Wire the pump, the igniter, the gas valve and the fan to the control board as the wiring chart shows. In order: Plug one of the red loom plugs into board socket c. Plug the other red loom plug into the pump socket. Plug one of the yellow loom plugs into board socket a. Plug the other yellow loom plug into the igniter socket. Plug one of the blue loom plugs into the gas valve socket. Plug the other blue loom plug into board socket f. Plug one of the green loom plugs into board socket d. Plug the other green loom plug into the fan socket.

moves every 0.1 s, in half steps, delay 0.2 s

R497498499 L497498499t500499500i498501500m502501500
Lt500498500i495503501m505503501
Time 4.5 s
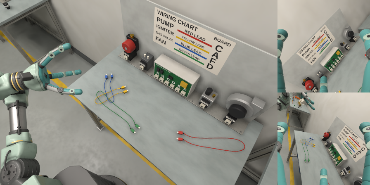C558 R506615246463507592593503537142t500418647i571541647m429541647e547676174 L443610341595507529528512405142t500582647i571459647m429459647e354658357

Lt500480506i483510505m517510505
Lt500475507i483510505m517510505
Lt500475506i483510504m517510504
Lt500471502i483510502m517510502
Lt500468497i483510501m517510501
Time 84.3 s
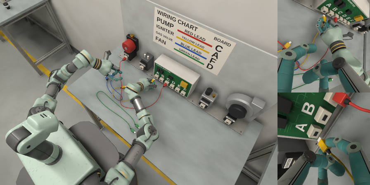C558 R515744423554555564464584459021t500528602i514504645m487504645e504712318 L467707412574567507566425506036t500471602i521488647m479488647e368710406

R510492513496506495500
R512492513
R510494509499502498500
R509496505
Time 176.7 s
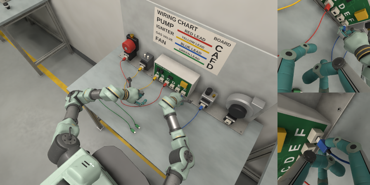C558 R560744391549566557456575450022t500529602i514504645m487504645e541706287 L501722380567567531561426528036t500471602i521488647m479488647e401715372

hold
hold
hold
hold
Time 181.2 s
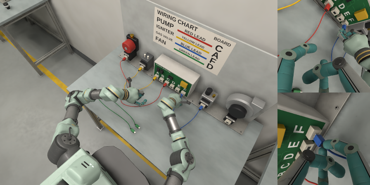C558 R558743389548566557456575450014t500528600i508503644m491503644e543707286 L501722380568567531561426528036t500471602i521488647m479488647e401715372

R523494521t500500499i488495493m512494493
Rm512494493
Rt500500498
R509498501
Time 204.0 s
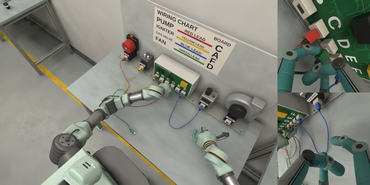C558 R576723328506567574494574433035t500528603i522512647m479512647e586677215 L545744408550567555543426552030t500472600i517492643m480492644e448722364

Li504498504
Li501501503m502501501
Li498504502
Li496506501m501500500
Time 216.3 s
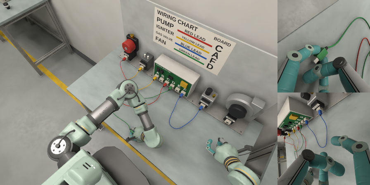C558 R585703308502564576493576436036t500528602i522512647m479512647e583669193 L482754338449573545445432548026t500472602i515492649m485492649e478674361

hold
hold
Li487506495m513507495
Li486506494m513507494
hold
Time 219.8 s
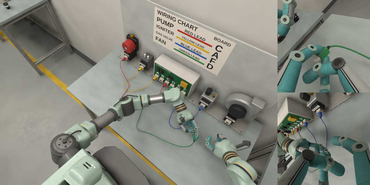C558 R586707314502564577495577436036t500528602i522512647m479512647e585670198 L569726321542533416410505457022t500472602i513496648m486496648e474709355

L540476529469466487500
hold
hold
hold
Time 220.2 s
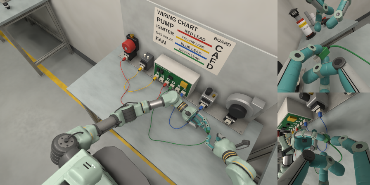C558 R586708315502564577495577436036t500528603i522512647m479512647e585670199 L582720328567506426426498433022t500472603i513496648m486496648e475717349

L497496499
hold
hold
hold
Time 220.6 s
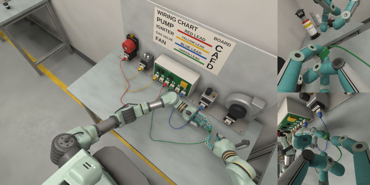C558 R586708315502564577495577436035t500528603i522512647m479512647e585670199 L584719329570503428428497430022t500472602i513496648m486496648e475718348

R497516525501502502500
R496536549500506504500
R496550564
R496550564502506504500
R496534545
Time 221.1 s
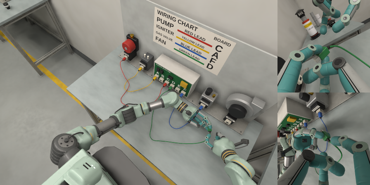C558 R586711319502564577493577436036t500528602i522512647m479512647e586672205 L584719328570503428428498430022t500472603i513496648m486496648e475718348

hold
R497504508
hold
hold
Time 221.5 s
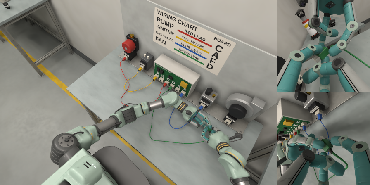C558 R586717326503564577491577437035t500528603i522512647m479512647e586675210 L584719329570503428428497430022t500472602i513496648m486496648e475718348

hold
hold
hold
hold
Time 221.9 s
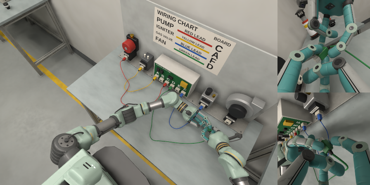C558 R586717326503564577491577437036t500528603i522512647m479512647e586675210 L584719329570503428428497430022t500472603i513496648m486496648e475718348

hold
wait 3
Ri493496500m506497500
Ri488493497m512494497
Ri488493496m512493496
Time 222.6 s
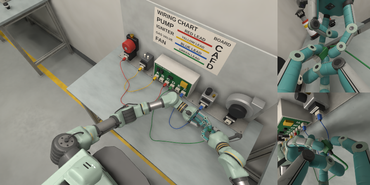C558 R586717326503564577491577437036t500528602i522512647m479512647e586675210 L584719329570503428428497430022t500472602i513496648m486496648e475718348

Ri487493495m513493495
Ri486493494m513493494
Ri486494493m514494493
Ri486496493
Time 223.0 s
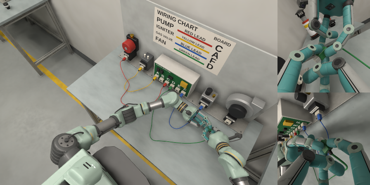C558 R586717326503564577491577437023t500528603i514506646m486506645e586675210 L584719329570503428428497430022t500472603i514496649m486496648e475718348

Rm513497494
hold
hold
hold
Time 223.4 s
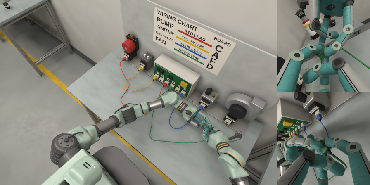C558 R586717326503564577491577437022t500528603i513505645m487505645e586675210 L584719329570502428428497430022t500472602i514496649m487496648e475718348

hold
hold
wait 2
R496494502
hold
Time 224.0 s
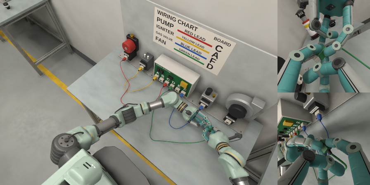C558 R586717326503564577491577437022t500528603i513505646m487505645e586675210 L584719329570502428428497430022t500472603i514496649m487495648e475718348

hold
hold
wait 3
Li508495500m493496499
Li507496499
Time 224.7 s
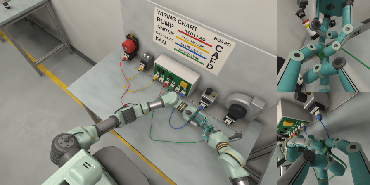C558 R586717326503564577491577437022t500528602i513505646m487505645e586675210 L584719329570502428428497430022t500472603i514496649m487495648e475718348

Li507496499
R496496500 Li508495500m491495501
L496496500i506496501m496498501
Li501498501m498499501
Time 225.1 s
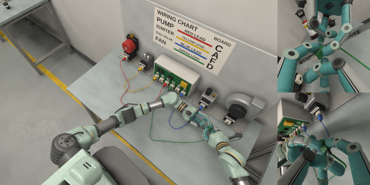C558 R586716327503563577491577437022t500528603i513504645m486505645e586675211 L584719329569503428428497430032t500472603i521492648m481492647e475718348

Li497499500m501499500
Li496499499m501499499
Li497499498m501498499
hold
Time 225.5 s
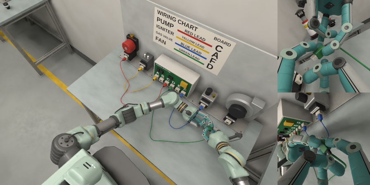C558 R586716327503563577491577437022t500528603i513504645m486504645e586675211 L584719329570503428428497430037t500472602i523489649m479489648e475718348

hold
hold
hold
hold
hold
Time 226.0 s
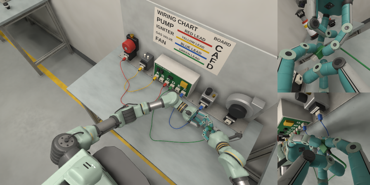C558 R586716327503563577491577437022t500528603i513504645m486504645e586675211 L584719329570503428428497430035t500472603i521488647m479488647e475718348

L495496498
L495494498
hold
hold
hold
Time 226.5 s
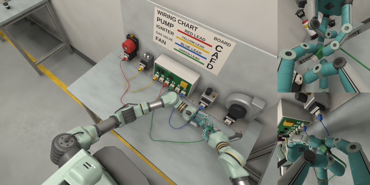C558 R586716326503564577491577437022t500528602i513504645m486504645e586675211 L584719329570503428428497430035t500472603i521488647m479488647e475718348

L462496533
R499500498499502498500 L424496568m499500499e452516535
R519512492497508499500 L388498602504502498500
R539528489497518499500 L371500608511506495500
R562552492497536497500 L377506586533514486500
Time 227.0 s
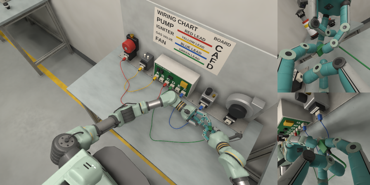C558 R586717326503563577490577437022t500528603i513504645m486504645e586675211 L580719332570503428428497430036t500472602i521488647m479488647e472719351

R574574500498554494500 L393512554557524477500
R581592514498570494500 L409520526576532469500
R585598528500576494500 L421524513583536466500
R588594542500572494500 L430528509586540467500
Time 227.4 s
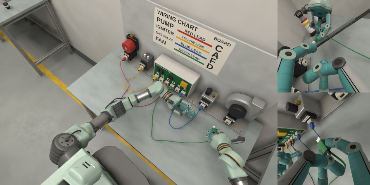C558 R596725325519565574480576438022t500528603i513504645m486504645e586680213 L560721347565511425424515437036t500472603i521488647m478488646e457720361

R584582552500560494500 L436528507586542467500
R574560554498540494500 L443526508587544469500
R558542548498522496500 L445526509585546470500
R536522531 L451524511586548472500
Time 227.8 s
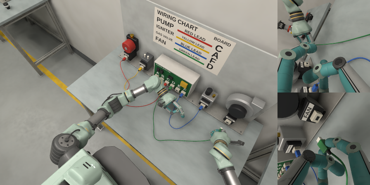C558 R611740331545565561461576448022t500528602i513504645m486504645e584690227 L549726348553536423420551469036t500472602i521488647m478488646e453716365

L455524512584550473500
L458524515585550474500
L461520516583552475500e492476516
L465518521583552477500
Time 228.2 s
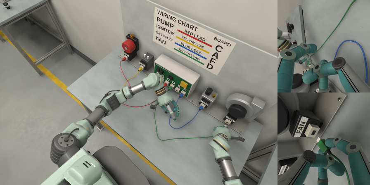C558 R617744336549565558458576450022t500528603i513504645m486504645e583692233 L541731351543562434428567516036t500472602i521488647m478488646e451713367

R498498501 L467514524584554479500
L471510525584554483500
L474504528585556485500
L477498529584556488500
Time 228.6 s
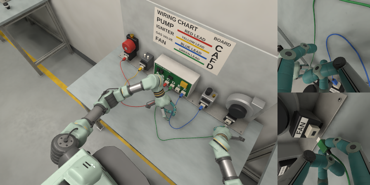C558 R617744337550565558459576450022t500528602i513504645m486504645e582692233 L536735355536582455447557563036t500472603i521488647m478488646e449711370

L480496530582556490500
L482490529584556494500e506496500
L484486530585556496500e506500498
L486478529585556498500e507500497
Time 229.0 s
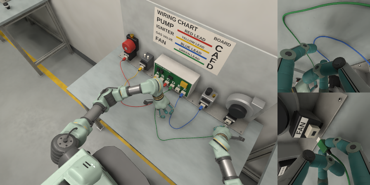C558 R617744337550565558459576450022t500528603i513504645m486504645e582692233 L533736360533593485474524593036t500472602i521488647m478488646e448709371

L488472529584554500500e507500497
L490466528586552504500
L492462527587550506500
L495456524587548508500
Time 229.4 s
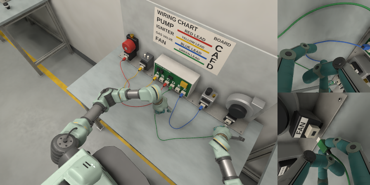C558 R617744337550565558459576450022t500528603i513504645m486504645e582692233 L531733366534592518504480598036t500472603i521488647m478488646e449709371

L496452521584546509500
L494452517575538510500
L494458513564532509500e501504497
L495470509543520506500e501506497
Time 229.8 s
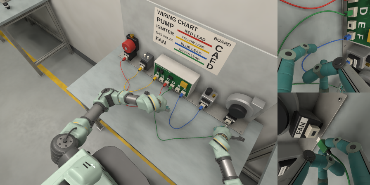C558 R617744337550565558459576450022t500528602i513504645m486504645e582692233 L530727371539578548528440575036t500472602i521488647m478488646e449708371

R497496499
hold
hold
hold
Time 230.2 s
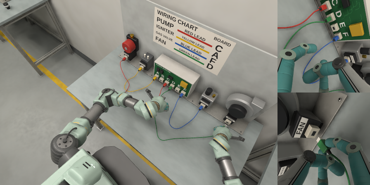C558 R617744337550565558459576450022t500528603i513504645m486504645e582692233 L530722373543567561538426555036t500472603i521488647m478488646e449708371

hold
L497496497
hold
R498498496
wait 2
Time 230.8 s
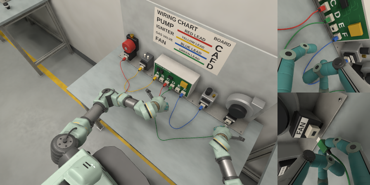C558 R617744337550565558459576450022t500528602i513504645m486504645e582692233 L530722373543567561538426555036t500472603i521488647m478488646e449708371

R497498499
hold
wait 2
R503494507502498504500
R510492515503498507500
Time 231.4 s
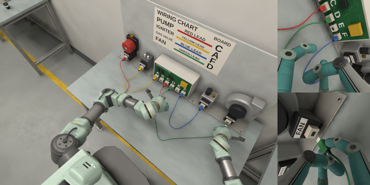C558 R617744336550565558459576450022t500528603i513504645m486504645e582693233 L530722373543567561538426555036t500472603i521488647m478488646e449708371

R514490518
R511492517
R507494512
R506496510
